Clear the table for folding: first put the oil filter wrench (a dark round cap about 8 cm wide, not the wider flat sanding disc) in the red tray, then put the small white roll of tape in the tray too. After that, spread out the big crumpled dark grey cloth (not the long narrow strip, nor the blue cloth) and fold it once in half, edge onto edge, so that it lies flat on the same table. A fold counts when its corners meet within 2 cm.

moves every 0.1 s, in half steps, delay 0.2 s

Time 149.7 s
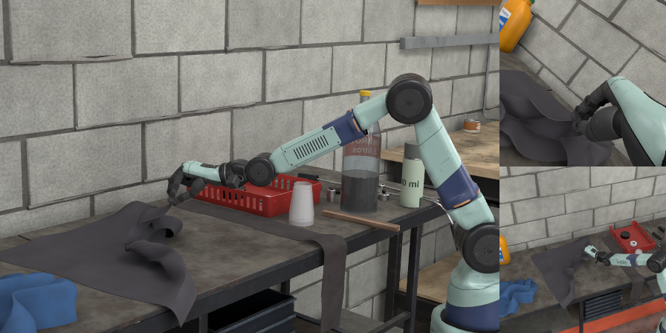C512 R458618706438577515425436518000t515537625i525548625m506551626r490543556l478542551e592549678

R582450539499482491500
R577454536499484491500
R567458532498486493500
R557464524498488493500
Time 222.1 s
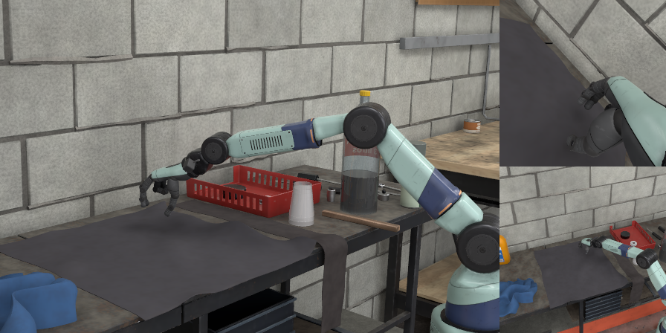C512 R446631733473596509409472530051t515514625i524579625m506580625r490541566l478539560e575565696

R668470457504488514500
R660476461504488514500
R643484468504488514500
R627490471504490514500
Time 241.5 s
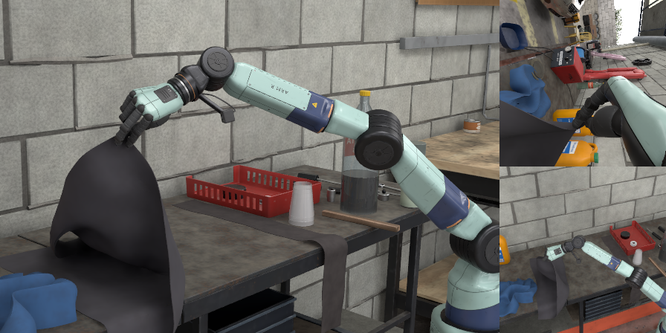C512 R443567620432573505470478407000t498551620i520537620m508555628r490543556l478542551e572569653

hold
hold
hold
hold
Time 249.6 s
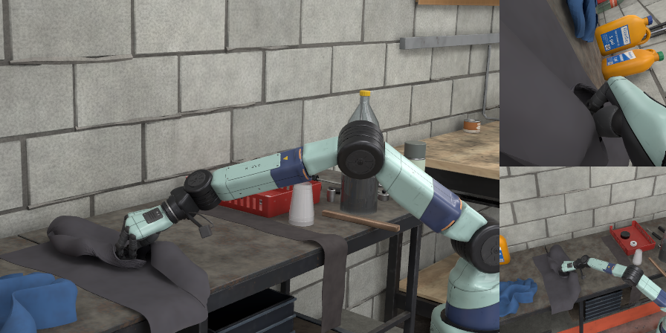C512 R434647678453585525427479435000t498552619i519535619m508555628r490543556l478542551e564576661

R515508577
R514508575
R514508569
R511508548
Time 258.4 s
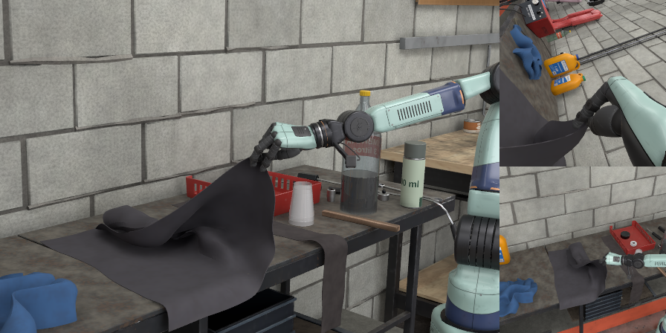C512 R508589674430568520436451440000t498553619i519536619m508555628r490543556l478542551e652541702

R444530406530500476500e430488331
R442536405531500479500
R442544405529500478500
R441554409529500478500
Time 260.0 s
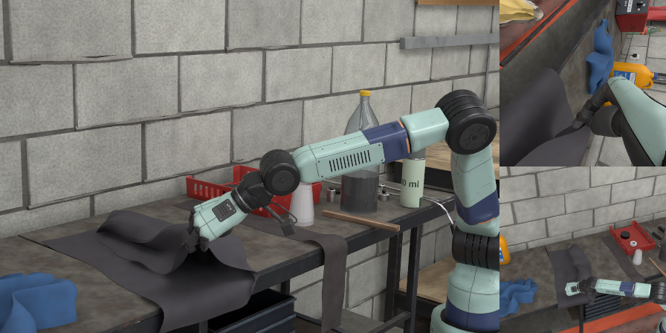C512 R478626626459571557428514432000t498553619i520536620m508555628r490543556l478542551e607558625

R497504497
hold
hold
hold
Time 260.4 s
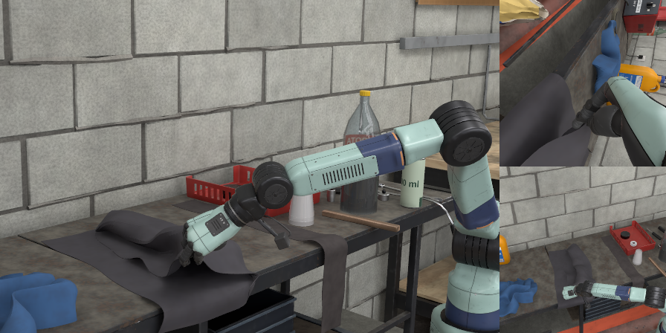C512 R476629624460571558429515432000t498553619i520536620m508555628r490543556l478542551e606559623

hold
hold
hold
hold
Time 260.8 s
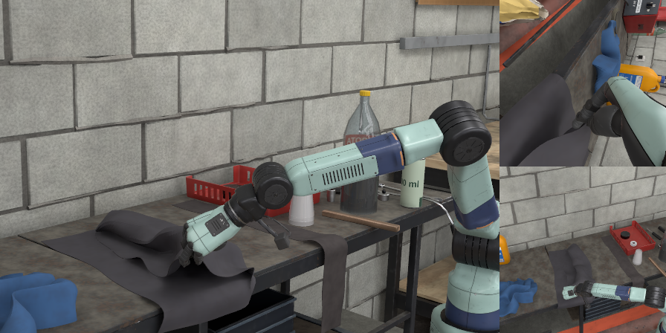C512 R476629624459571558429515432000t498553619i520536620m508555628r490543556l478542551e606559623

hold
hold
hold
hold
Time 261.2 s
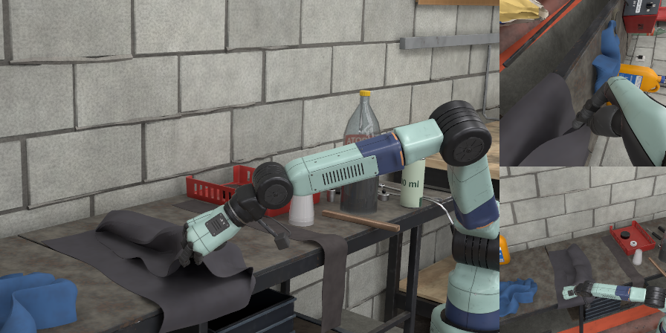C512 R476629624459571558429515432000t498553619i520536620m508555628r490543556l478542551e606559623

hold
hold
hold
R511472498
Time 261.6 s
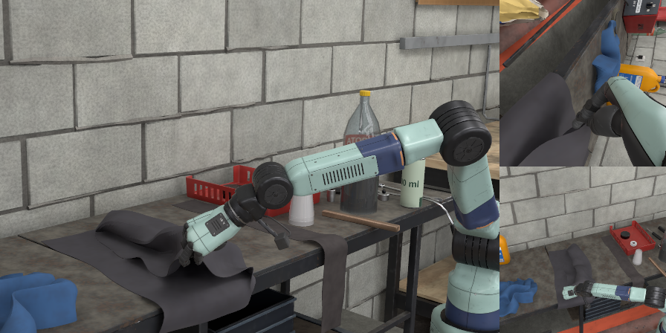C512 R476629624459571558429515432000t498553619i520536620m508555628r490543556l478542551e606559623

R524442493497500503500
R535414491494500504500
R538408490494500504500
R533424484494500504500
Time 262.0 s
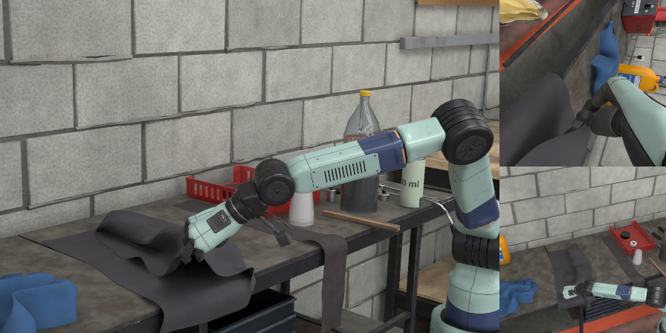C512 R478624624459571557429514431000t498553619i520536620m508555628r490543556l478542551e610556625

R523448478
R507488468500500500500
R492522461503500497500
R482554455506500494500
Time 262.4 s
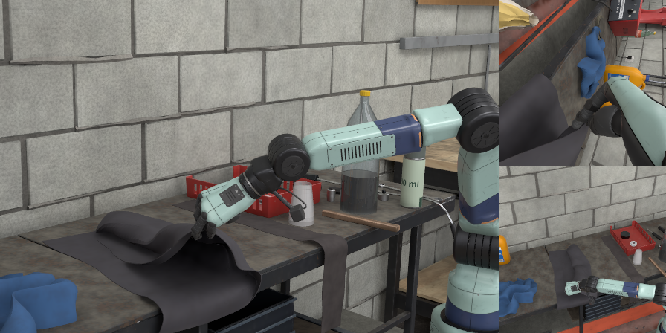C512 R483613621457572555428510431000t498553619i520536620m508555628r490543556l478542551e616553627

R477570456508500494500
R474572465508500494500e464548453
R476572477e465544460
R477570488503500497500
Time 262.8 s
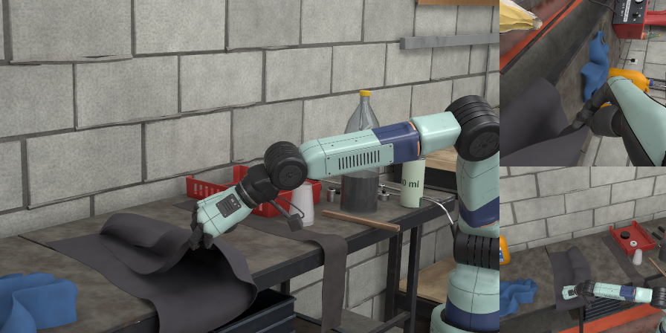C512 R481619615459571557429514431000t498553619i520536620m508555628r490543556l478542551e612557622

R478570496503500497500
R477566500
R480558503503500499500
R487542502
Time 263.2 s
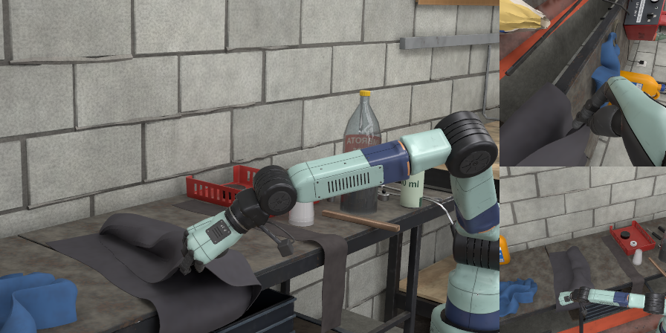C512 R477631612461571559429518432000t498553619i520536620m508555628r490543556l478542551e607564616

hold
hold
hold
hold
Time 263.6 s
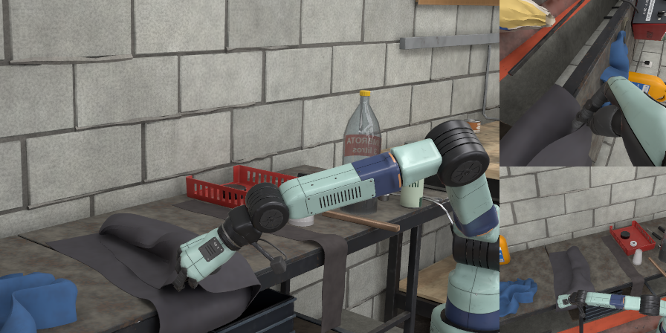C512 R475638612461570560429519432000t498553619i520536620m508555628r490543556l478542551e603568615

hold
hold
hold
hold
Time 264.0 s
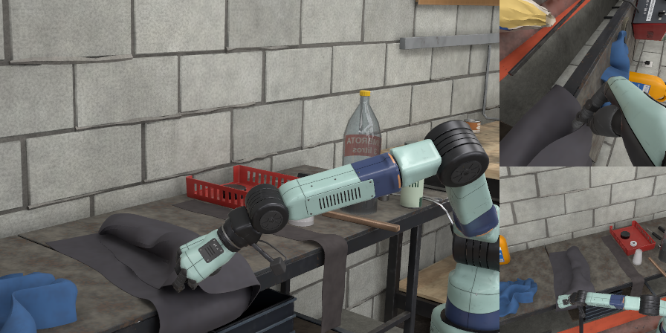C512 R475638613461570560429519432000t498553619i520536620m508555628r490543556l478542551e603568615

hold
hold
hold
hold
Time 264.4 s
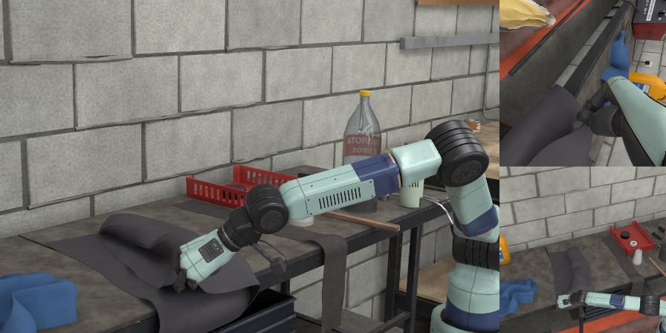C512 R475638613461570560429519432000t498553619i520536620m508555628r490543556l478542551e603568615

hold
hold
hold
hold
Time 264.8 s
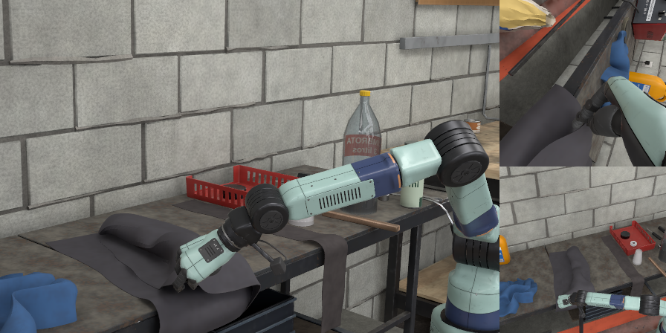C512 R475638612461570560429519432000t498553619i520536620m508555628r490543556l478542551e603568615

hold
hold
hold
R492510497
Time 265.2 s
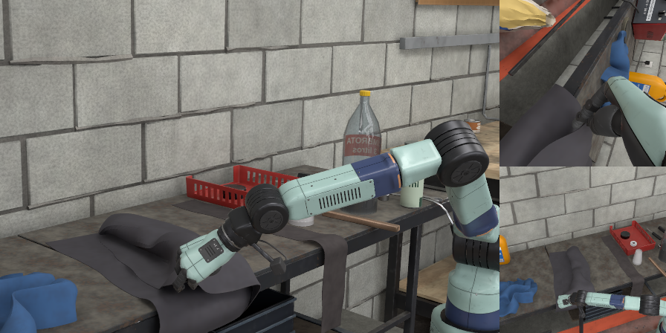C512 R475638612461570560429519432000t498553619i520536620m508555628r490543556l478542551e603568615

R486522493
R479532488501500498500
R477534486
R479534488
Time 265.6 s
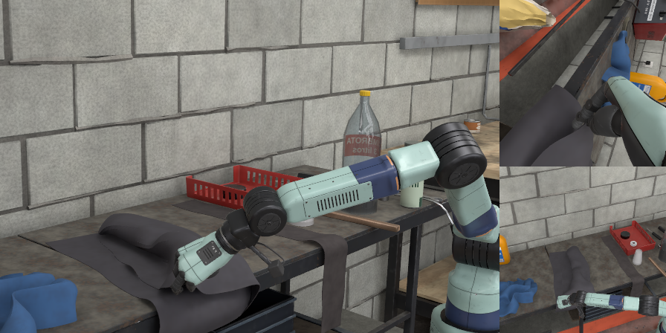C512 R473641612461570560429519432000t498553619i520536620m508555628r490543556l478542551e601570614

R481530489
R486522493
hold
hold
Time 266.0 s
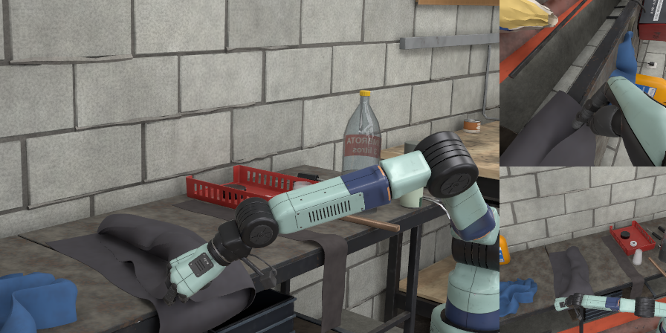C512 R470646610462570560429520432000t498553619i520536620m508555628r490543556l478542551e597574613

R500502500
hold
hold
Rt521525488i499498498m496477486r500499501
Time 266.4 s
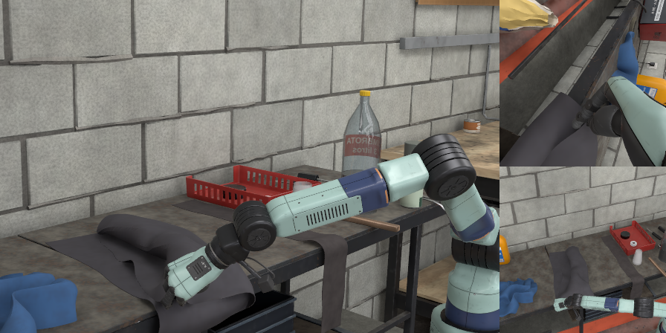C512 R469646610462570560429520432000t498553619i520536620m508555628r490543556l478542551e597574612

Rt518504499i503512504m498492493r500498503l501498502
Rt517478505i506529506m498510496r500499505l500499504
Rt516470506i505534506m499516497r500498506l500498505
Rt518465506i502525502m498516498r500499504
Rt507481501i499512500m499509500r500500502l500500502
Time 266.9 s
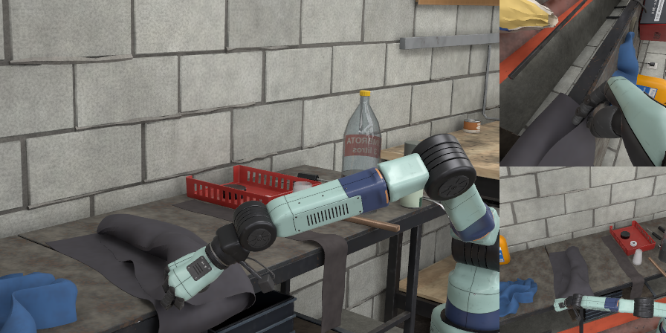C512 R469646610462570560429519432000t499551618i523548623m508559627r490542559l478540553e597574612

Rt502494500m499502500r500500502l501500502
Rt499501500i499500500r500500502
Rr500500502l501500502
Rt499502500r500500502l500500502
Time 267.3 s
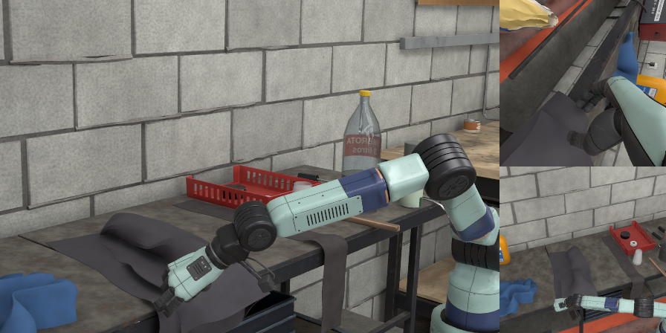C512 R469646610462570560429519432039t517519624i524572625m506573625r490541563l478540557e597574612

hold
Rr500499501
hold
hold
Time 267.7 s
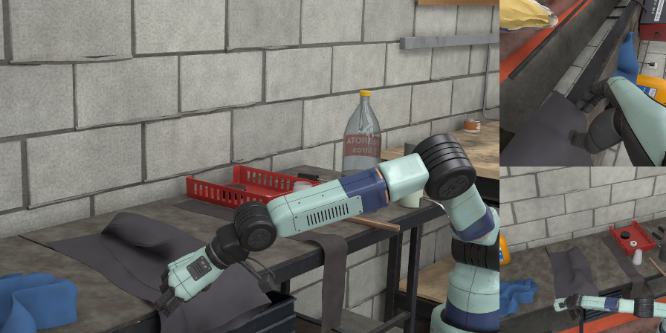C512 R469646610462570560429519432035t515522624i524572625m506572625r490541566l478539559e597574612

R503484486
R507470475
R509456463
R510454461
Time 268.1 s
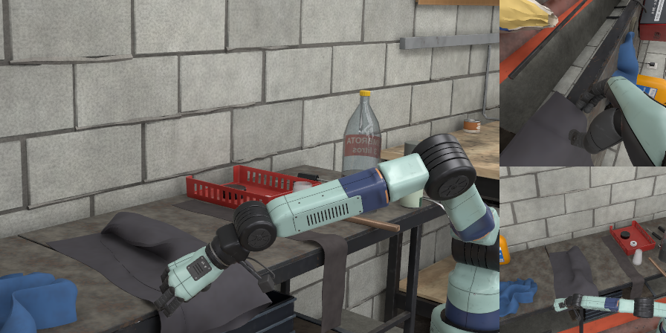C512 R469646609462570560429520432035t515522624i524572625m506572625r490540566l478539560e597574612

R511454462
R510458465
R506472477
R502484488
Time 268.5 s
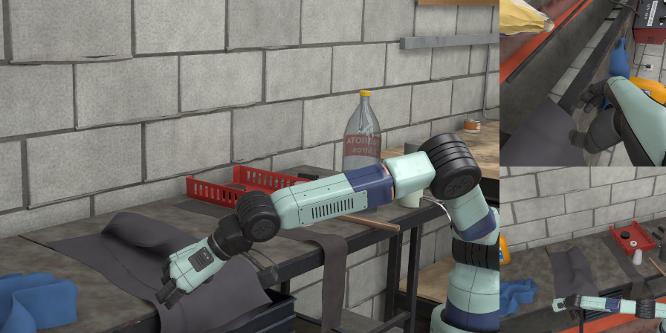C512 R471639603462570560429519432035t515522624i524572625m506572625r490540566l478539560e599573611

hold
hold
hold
R488490517491502495500t500493500i500507500m500506500
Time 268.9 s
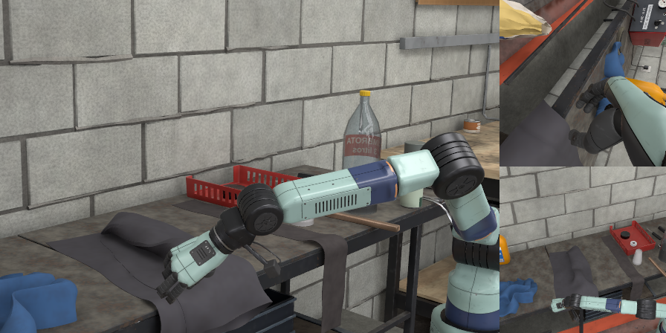C512 R472636601462570560429519432035t515522624i524572625m506572625r490540566l478539560e600573611

R477480534481504489500t500489500i500512500m500511500e466480541
R464468555469508485500
R460464560464508481500
R456462565462510480500
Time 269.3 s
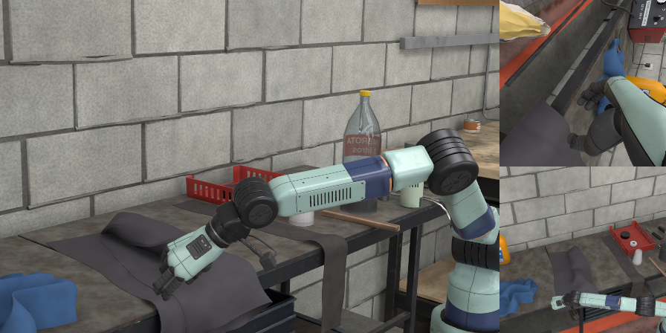C512 R469633604466576555429517432054t515513624i524582625m506582625r490540566l478539560e596571616

R454464569461510480500
R453470573462510480500
R453480579462508480500
R453496585467506480500
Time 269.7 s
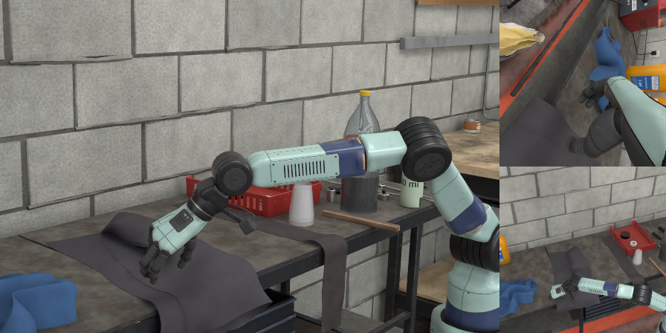C512 R463629613476588541427512433057t515511624i524583625m506583625r490540566l478539560e588568626

R451508595468506482500
R449520601472506484500
R448524605472506484500
R448530605472504484500
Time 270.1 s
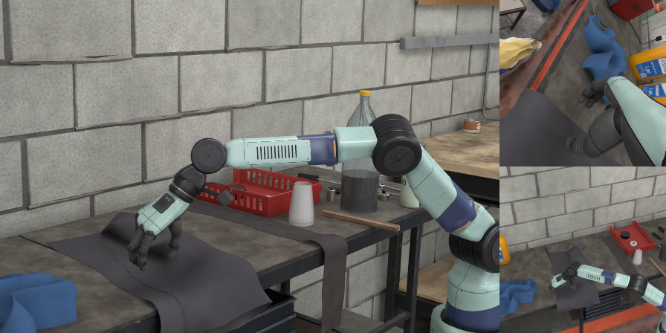C512 R456628626488596525425507434057t515511624i524583625m506583625r490540566l478539560e577569640

R451530603472504484500e425562586
R454534594474504484500
R461538580477504488500
R474542556
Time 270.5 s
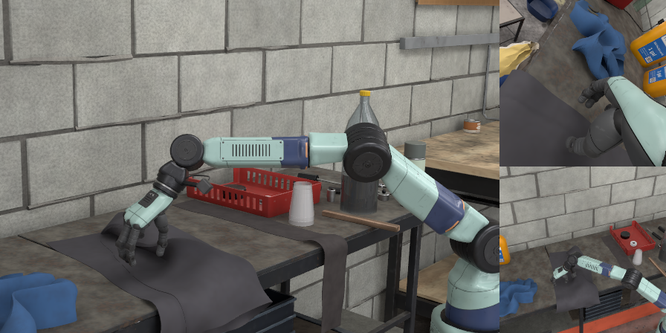C512 R448633642497599510424504435057t515511624i524583625m506583625r490540566l478539560e565576654

R485546535
R493548514
R498550506
R499536502
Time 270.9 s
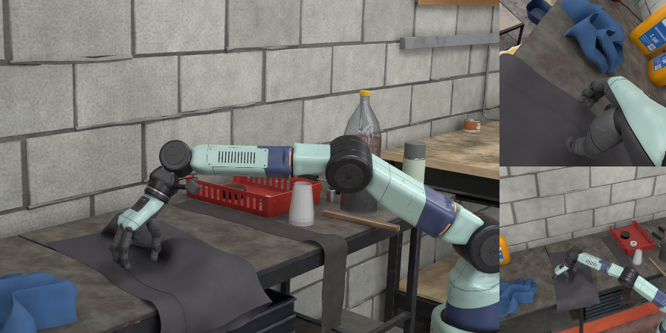C512 R444641651502600502423502436057t515511624i524583625m506583625r490540566l478539560e557585663

R500520500500500500500
hold
hold
hold
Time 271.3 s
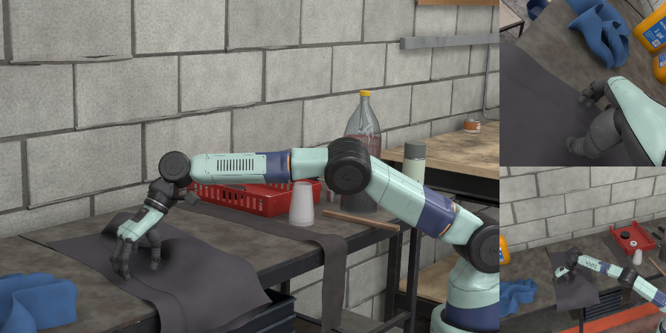C512 R444645652502600502423502436057t515511624i524583625m506583625r490540566l478539560e557586663

R500506500
R500510500
R500516500
R500516500
hold
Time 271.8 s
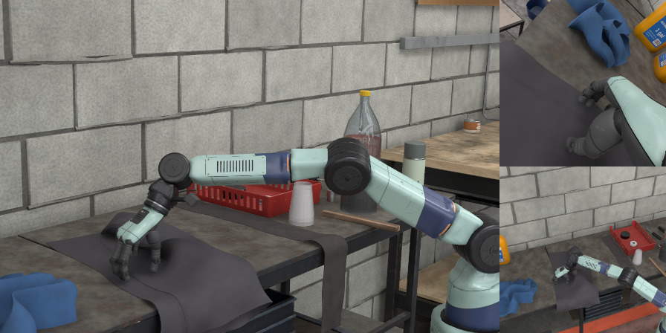C512 R444646652502600502423502436057t515511624i524583625m506583625r490540566l478539560e557586663

hold
R500506500
Rm501500501
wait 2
Rt500513500i500488500m500489500
Rm500488500
